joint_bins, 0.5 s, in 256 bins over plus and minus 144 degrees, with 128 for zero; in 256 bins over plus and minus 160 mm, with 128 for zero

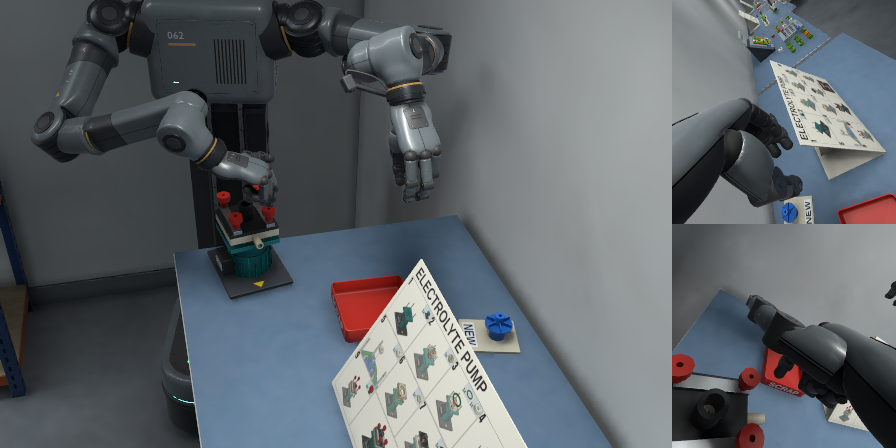R joints 54 26 -46 106 76 -69 -13, 486 135 211, -5 16 -99, 4 99 16, 0, tips 97 71 66, 25 64 125, 6 39 67, -13 38 61. L joints 61 78 -40 95 65 -83 48, 656 400 366, -1 1 -100, -94 -34 1, 33, tips 16 -22 124, 26 -72 125, 6 -72 125, -13 -41 67. Torso joints 683. Base. Camera 1760 263 1066, -82 1 -58, 0 100 2

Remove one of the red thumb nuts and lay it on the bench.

128 119 116 135 85 106 188 109 69 90 168 128 132 128 128 158 163 128 129 129 128 128 128 128 128 128 128 89 128 128 128 128 128 128 128 128 128 128 128 128 127 128 128 128
